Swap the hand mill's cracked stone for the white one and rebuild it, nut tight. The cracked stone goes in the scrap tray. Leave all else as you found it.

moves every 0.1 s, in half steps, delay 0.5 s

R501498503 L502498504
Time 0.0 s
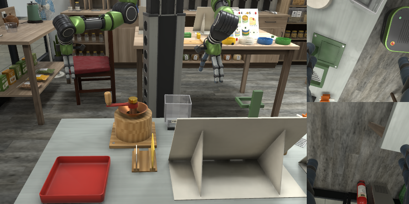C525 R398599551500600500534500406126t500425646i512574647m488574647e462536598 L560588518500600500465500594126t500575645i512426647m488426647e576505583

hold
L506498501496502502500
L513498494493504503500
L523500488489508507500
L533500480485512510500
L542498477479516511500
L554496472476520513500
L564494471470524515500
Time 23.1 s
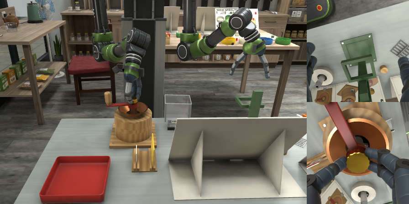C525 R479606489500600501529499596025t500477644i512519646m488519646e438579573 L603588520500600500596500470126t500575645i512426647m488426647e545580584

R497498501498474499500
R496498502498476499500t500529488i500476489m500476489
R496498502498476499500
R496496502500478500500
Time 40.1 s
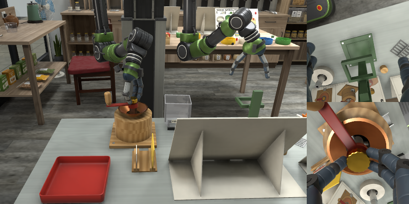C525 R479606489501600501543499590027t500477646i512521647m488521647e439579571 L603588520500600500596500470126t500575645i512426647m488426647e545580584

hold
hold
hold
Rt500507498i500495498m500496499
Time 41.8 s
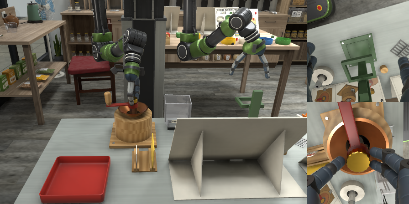C525 R479606489501600501510499599040t500470646i512527647m488527647e437580574 L603588520500600500596500470126t500575645i512426647m488426647e545580584

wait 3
R499500502500510500500
R499500502500530500500
R499500502500546500500
R499498502500556500500
R498500503500558500500
R498498503500558500500
R499498502500548500500
R499498502502530501500
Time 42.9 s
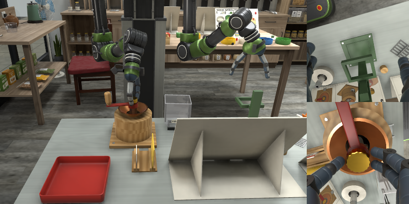C525 R479606489501600501516499599041t500470646i512528647m488528647e437580574 L603588520500600500596500470126t500575645i512426647m488426647e545580584

hold
hold
R499500502
hold
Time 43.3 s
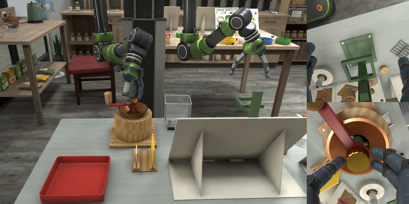C525 R479606489501600501547499588041t500470646i512528647m488528647e440579571 L603588520500600500596500470126t500575645i512426647m488426647e545580584

hold
hold
Rt500506500i500494500m500494500
hold
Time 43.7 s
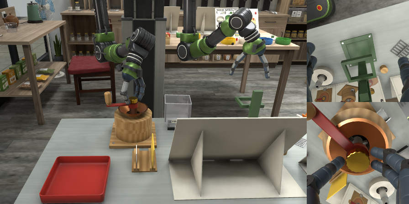C525 R479606489501600501559498581041t500470646i512528647m488528647e441579569 L603588520500600500596500470126t500575645i512426647m488426647e545580584

Rt500506500i500494500
Ri500494500m500494500
Rt500501500i500494500m500494500
Ri500498499
Rt500505499i500497499m500497499
Rt500509498i500494498m500496498
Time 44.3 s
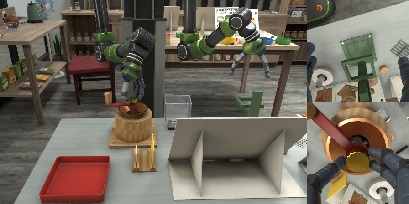C525 R479606489501600501558498581032t500475646i512524647m488523647e441579569 L603588520500600500596500470126t500575645i512426647m488426647e545580584

Rt500511497i500493498m500494498
Rm500494498
Rt500510497i500492498m500493498
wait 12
R499498502498490499500
R499498502498472499500
R498498503498454499500
R499498502500444500500
R499498502500442500500
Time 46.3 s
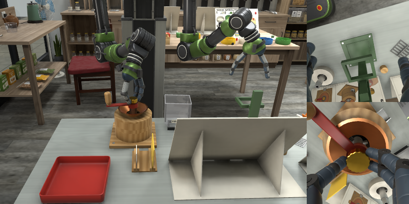C525 R479606489501600501558498581027t500476646i512521647m488521647e441579569 L603588520500600500596500470126t500575645i512426647m488426647e545580584

R499498502500442500500
R499498502498452499500
R498498503498470499500
R498498503498486499500
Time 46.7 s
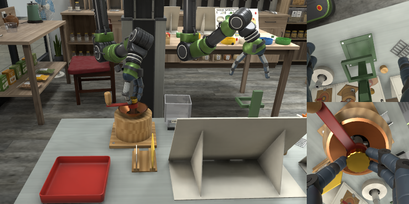C525 R479606489501600501544498590027t500476646i512521647m488520647e440579570 L603588520500600500596500470126t500575645i512426647m488426647e545580584

hold
hold
hold
Rt500505499i500496499m500497499
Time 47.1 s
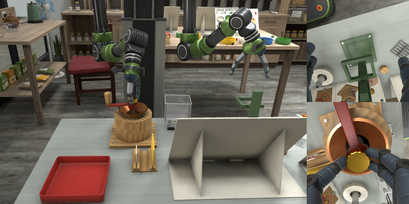C525 R479606489500600502514498599027t500476646i512521647m488520647e437580573 L603588520500600500596500470126t500575645i512426647m488426647e545580584

Rt500501500i500499500m500499500
Rt500498500i500502500m500502500
Rt500497500i500503500m500503500
Rt500497500i500504500m500504500
Rt500495500i500507500m500507500
Rt500497499i500505499
Rt500499499m500503499
hold
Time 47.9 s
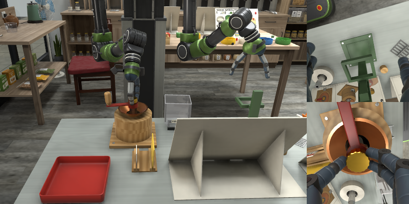C525 R479606489501600501510499599030t500475646i512522647m488521647e437580574 L603588520500600500596500470126t500575645i512426647m488426647e545580584

hold
hold
hold
hold
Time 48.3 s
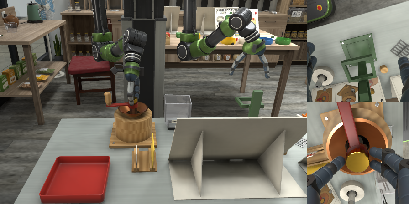C525 R479606489501600501510499599040t500470646i512527647m488527647e437580574 L603588520500600500596500470126t500575645i512426647m488426647e545580584

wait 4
R499500502500510500500
R499500502500528500500
R499500502500546500500
R499498502500556500500
R499498502500558500500
R500498500500558500500
R498498499500548500500
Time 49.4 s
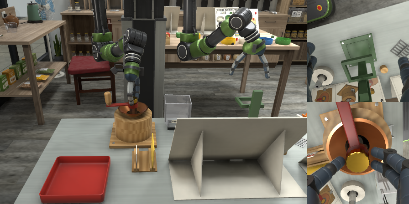C525 R479606489501600501513499599040t500471645i512528646m488528646e437580574 L603588520500600500596500470126t500575645i512426647m488426647e545580584

R499500502502530501500
hold
R498500503
hold
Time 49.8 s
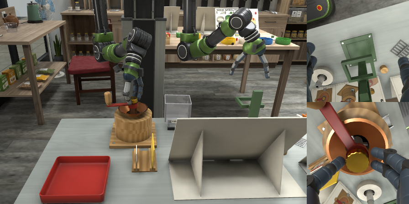C525 R479606489501600501543498590040t500471645i512528646m488528646e439579571 L603588520500600500596500470126t500575645i512426647m488426647e545580584

hold
hold
hold
Rt500505500i500495500m500496500
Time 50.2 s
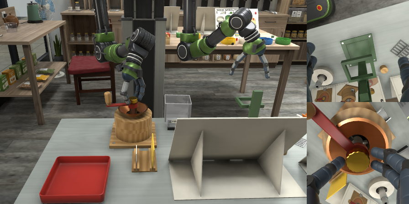C525 R479606489501600501558498581040t500471645i512528646m488528646e441579569 L603588520500600500596500470126t500575645i512426647m488426647e545580584

hold
Rt500505500m500496500
Rt500505500i500495500m500496500
Rt500499500i500495500m500496500
Rt500499500m500496500
Rt500501500i500500501m500501500
Rt500506499i500498500m500499500
Rt500509498i500496499m500496499
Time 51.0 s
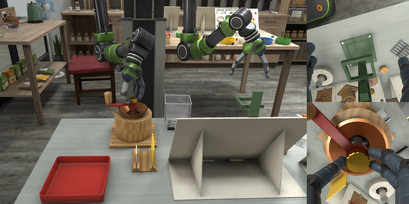C525 R479606489501600502558498581033t500475645i512524646m488524646e441579569 L603588520500600500596500470126t500575645i512426647m488426647e545580584

Rt500509498i500494498
Rt500509498i500494498m500494499
hold
Rt500509497
hold
hold
R499498502
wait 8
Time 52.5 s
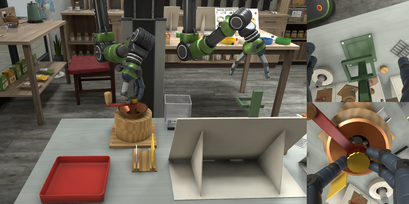C525 R479606489501600502558498581028t500477645i512521647m488521647e441579569 L603588520500600500596500470126t500575645i512426647m488426647e545580584

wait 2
R499498502497490501500
R499498502498472499500
R499498502498454499500
R499498502500446500500
R499498502500442500500
R498498503500442500500
R499498502498452499500
R499498502498470499500
R498498503498486499500
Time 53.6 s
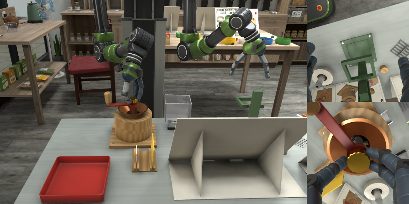C525 R479606489501600501547498588028t500477645i512521647m488521647e440579570 L603588520500600500596500470126t500575645i512426647m488426647e545580584

hold
hold
hold
R499498502
